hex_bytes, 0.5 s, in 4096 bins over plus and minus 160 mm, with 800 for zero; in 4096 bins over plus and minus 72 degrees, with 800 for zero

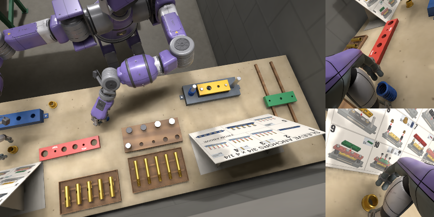R -631 870 95, 0 100 0, -27 0 -96, 50, tips 14 14 124, 24 79 125, 6 79 126, -10 40 66. L -233 863 248, 0 100 0, 51 0 86, 55, tips 15 -12 124, 24 -82 125, 6 -82 125, -10 -40 66. Base. Camera 920, 4 95 31, 100 -4 0

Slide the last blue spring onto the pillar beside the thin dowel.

8008008008008008007B98008008008008008008008008008008008007F67FD88C8008008006DE800800800800800800800800800800800800800800800
